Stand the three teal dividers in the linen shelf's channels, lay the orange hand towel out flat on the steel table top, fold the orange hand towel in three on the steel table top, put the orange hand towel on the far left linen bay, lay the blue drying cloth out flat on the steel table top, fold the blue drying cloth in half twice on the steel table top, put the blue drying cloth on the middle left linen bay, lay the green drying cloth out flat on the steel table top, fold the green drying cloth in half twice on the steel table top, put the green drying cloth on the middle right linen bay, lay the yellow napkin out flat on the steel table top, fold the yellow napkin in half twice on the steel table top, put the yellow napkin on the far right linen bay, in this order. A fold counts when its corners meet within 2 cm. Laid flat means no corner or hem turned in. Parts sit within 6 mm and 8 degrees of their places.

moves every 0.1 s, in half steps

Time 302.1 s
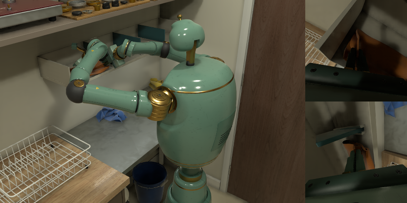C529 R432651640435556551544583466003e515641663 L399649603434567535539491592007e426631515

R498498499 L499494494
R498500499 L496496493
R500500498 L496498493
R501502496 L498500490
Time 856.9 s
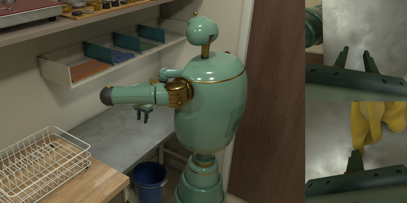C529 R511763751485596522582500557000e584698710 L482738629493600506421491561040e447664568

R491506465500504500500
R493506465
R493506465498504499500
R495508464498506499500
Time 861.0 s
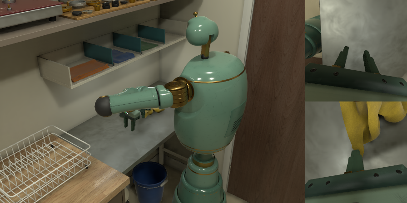C529 R481763681501597526600499497000e551709678 L464738609493600506421491561040e446662540

R469506458500512502500 L478504487
R469506458500510502500 L476504488
R469506460498510500500 L474502488
R468506463498510500500 L475502490
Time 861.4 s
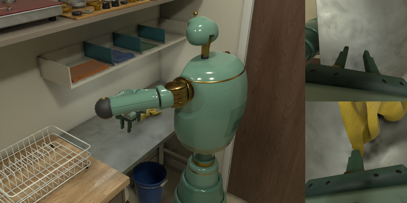C529 R474763672503596526599499489000e543705670 L459738606493600506421491561040e447662536

R468506463500512500500 L477502491
R468506463500512502500 L477502489
R470506462500510502500 L475500492
R475506467498508500500 L480500493
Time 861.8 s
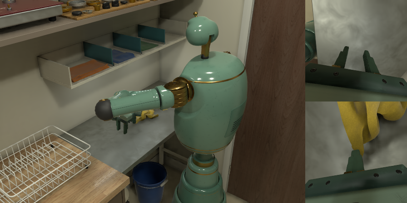C529 R467763665505596526598500481000e535699661 L454739604493600506421491561040e447662533

R479506474498506500500 L483502496
R485506481 L489502497
R491506490500502502500
L498500500
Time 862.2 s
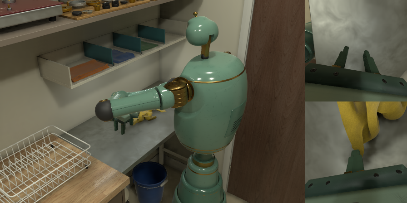C529 R463763661506596526598499478000e530693655 L451739603493600506421491561040e448662532

hold
hold
R502506500
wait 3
L498500500
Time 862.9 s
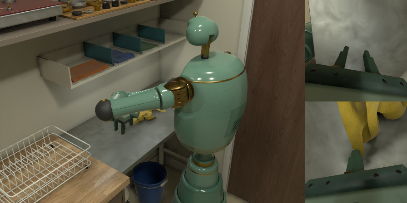C529 R463763660506596526598500478000e530693655 L451739604493600506421491561040e448662532

hold
hold
hold
R502494501498500500514 L503498512500498500505
R503482503498500500508 L505498526500496498504
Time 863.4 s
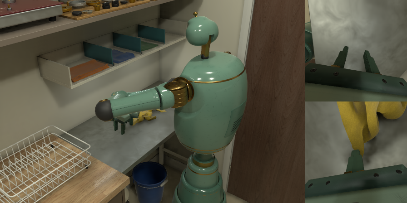C529 R464763660506597525598500478002e530694655 L451739604493600506421491561045e447662533

R504468507 L506498538498496499500
R506458509498502500504 L509498543498494500500
R507454513495502503500 L509500543500494500500
R511452518493502504505 L509500543500494498500
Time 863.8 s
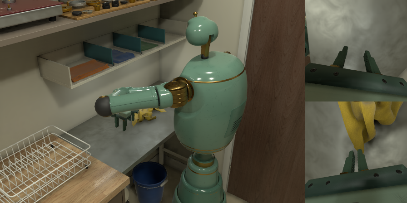C529 R464754662504597523597501478010e533697661 L452739613493600505418492557044e446663542

R516454523491502504500 L511500545500494498500
R520456528491502506504 L509498545500494500500
R523460533491502506500 L508498541500496500500
R524462537491502504504 L507498537500496500500
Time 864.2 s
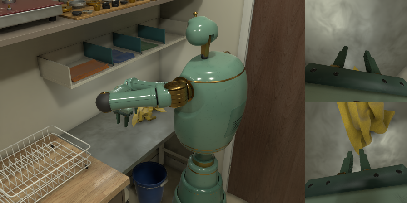C529 R468745668500599517597504476018e539702668 L454739623494600504416493554044e445663552

R525462543489502505500 L507500535500494500500
R527466549489502505504 L506500533500494500500
R532470554491502506500 L506500530500494498500
R535472555491502506503 L506498525500494498500
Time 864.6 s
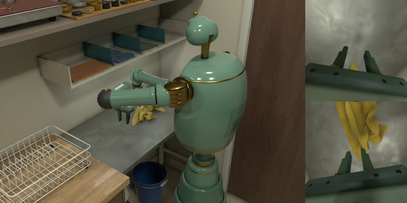C529 R474738679495599509596507475026e545705675 L455739630495600503414494550044e446664560

R535476557491502504500e533502549 L506498517500494500500
R530482552493502504500e532490560 L507498511500496500500
R526488545495502503500e531486558 L504500507
R521494532496500501500e526486547 L503500505502498500500
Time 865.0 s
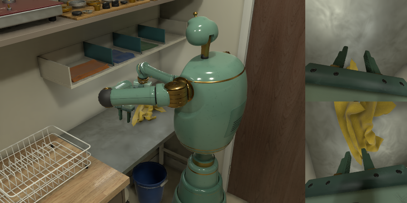C529 R480734690492600504596509473029e553704687 L456739633495600502412495548044e446664563

R511496518496500501500
R503498505498500500504
hold
R501500498500500500497
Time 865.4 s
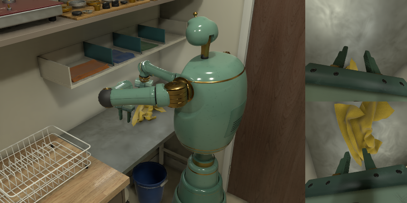C529 R482733692492600502596509473033e554703690 L456739633495600503412495547044e446664563

hold
hold
hold
R503498512 L501500506500498500500
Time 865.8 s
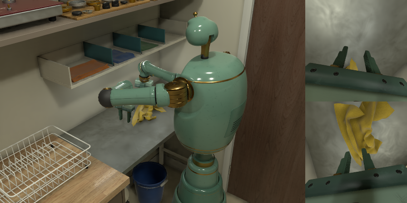C529 R482733692491600502596509473030e554703690 L456739633495600503412495547044e446664563

R506498525 L505502513
R508498539500502498505 L508506525498496500500
R509500549500502498504 L510508532498494500500
R509500558 L511508536500494500500
